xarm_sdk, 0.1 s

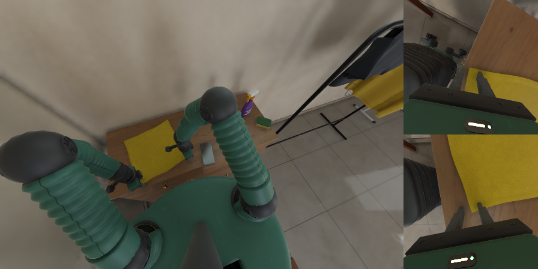R 391 -31 23, 0 0 -100, 98 21 0, 38. L 330 254 24, 0 0 -100, 98 21 0, 35. Base. Head -20 62. Camera 95 -21 826, 45 -16 -88, -34 -94 0
right.set_servo_cartesian([390.9, -30.7, 23.3, -180.0, 0.0, 101.9])
right.set_gripper_position(293)
left.set_servo_cartesian([330.0, 254.1, 23.7, 179.9, -0.1, 102.3])
left.set_gripper_position(271)
base.move(0.0, 0.0, 0.0)
head.move(-19.6, 61.5)

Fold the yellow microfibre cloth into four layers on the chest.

right.set_servo_cartesian([390.6, -30.6, 21.0, -180.0, 0.0, 101.9])
left.set_servo_cartesian([329.7, 254.1, 21.3, 179.9, -0.1, 102.3])
